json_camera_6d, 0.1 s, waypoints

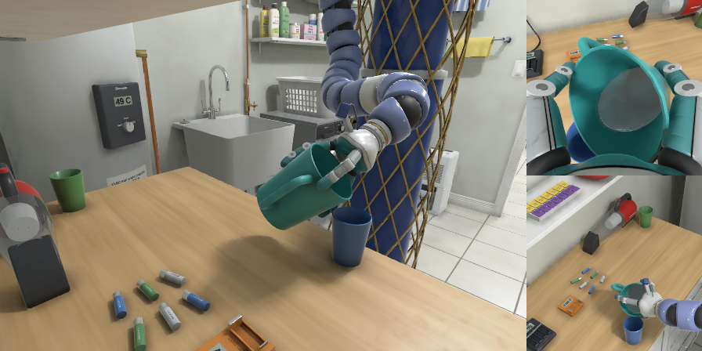R 90 19 548, -78 59 -20, -18 11 98, 118, tips 0 -65 149, 59 35 147, -58 34 147. Camera 362, 1 -93 -36
{"arm": {"position": [0.090, 0.019, 0.548], "rotation": [-0.600, -0.800, -0.022, -0.176, 0.105, 0.979], "gripper": 0.118, "thumb": [0.000, -0.065, 0.149], "index": [0.059, 0.035, 0.147], "middle": [-0.058, 0.034, 0.147]}}

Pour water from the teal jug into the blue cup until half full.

{"arm": {"position": [0.092, 0.018, 0.546], "rotation": [-0.580, -0.813, -0.047, -0.197, 0.084, 0.977], "gripper": 0.103, "thumb": [0.001, -0.050, 0.150], "index": [0.021, 0.017, 0.146], "middle": [-0.018, 0.021, 0.145]}}
